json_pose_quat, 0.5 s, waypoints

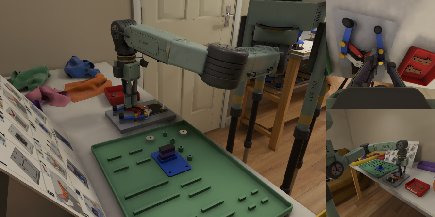R 567 -356 50, 0 0 -100, -14 -99 0, 14. Camera 1118 265 436, -68 -57 -45, -64 76 1
{"arm": {"position": [0.567, -0.356, 0.050], "rotation": [0.001, 0.998, -0.069, -0.002], "gripper": 0.014}}

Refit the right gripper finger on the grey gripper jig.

{"arm": {"position": [0.566, -0.356, 0.048], "gripper": 0.011}}
